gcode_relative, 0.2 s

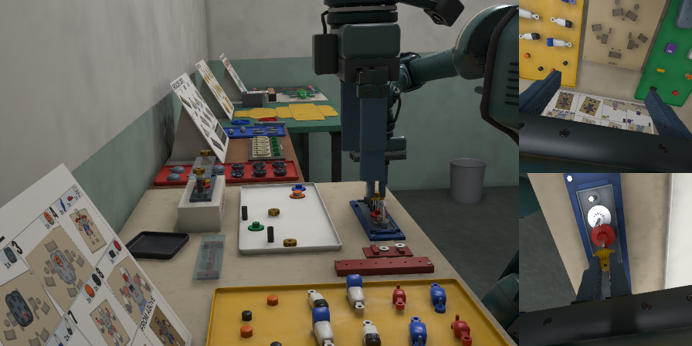R 287 -240 72, 0 0 -100, 100 7 0, 12. L 426 376 305, 0 0 -100, 0 100 0, 110. Base. Camera 514 903 429, 2 -97 -26, -100 -1 -4

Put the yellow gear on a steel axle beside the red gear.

T1 G91 G1 X0.5 Y0.3 Z-4.5 A0.0 B0.0 C0.0 S0.0
